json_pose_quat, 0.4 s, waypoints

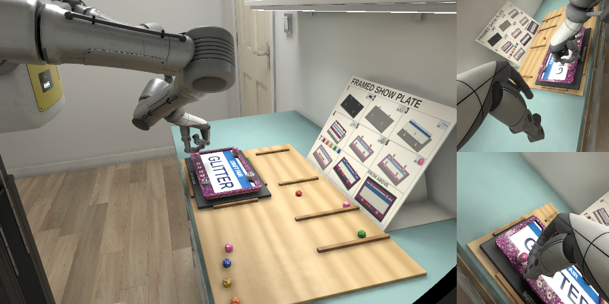R 453 173 72, 0 0 -100, 94 35 0, 0, tips 19 45 121, 20 56 122, 7 47 74, -11 44 66. L 431 388 211, 0 0 -100, -71 71 0, 18, tips 16 -27 122, 17 -75 124, 7 -47 80, -11 -43 72. Base. Camera 364 -862 500, 17 91 -39, 98 -21 -7
{"right": {"position": [0.453, 0.173, 0.072], "rotation": [0.001, -0.571, -0.821, 0.000], "gripper": 0.000, "thumb": [0.019, 0.045, 0.121], "index": [0.020, 0.056, 0.122], "middle": [0.007, 0.047, 0.074], "ring": [-0.011, 0.044, 0.066]}, "left": {"position": [0.431, 0.388, 0.211], "rotation": [0.002, 0.384, -0.923, -0.001], "gripper": 0.018, "thumb": [0.016, -0.027, 0.122], "index": [0.017, -0.075, 0.124], "middle": [0.007, -0.047, 0.080], "ring": [-0.011, -0.043, 0.072]}, "base": [0.000, 0.000, 0.000]}

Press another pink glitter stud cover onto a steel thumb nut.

{"right": {"position": [0.454, 0.089, 0.082], "rotation": [0.000, -0.571, -0.821, 0.001], "gripper": 0.015, "thumb": [0.017, 0.029, 0.122], "index": [0.018, 0.072, 0.123], "middle": [0.007, 0.048, 0.079], "ring": [-0.011, 0.044, 0.072]}, "left": {"position": [0.431, 0.386, 0.212], "rotation": [0.002, 0.384, -0.923, -0.002], "thumb": [0.015, -0.027, 0.122], "index": [0.017, -0.074, 0.124], "middle": [0.006, -0.047, 0.081]}}
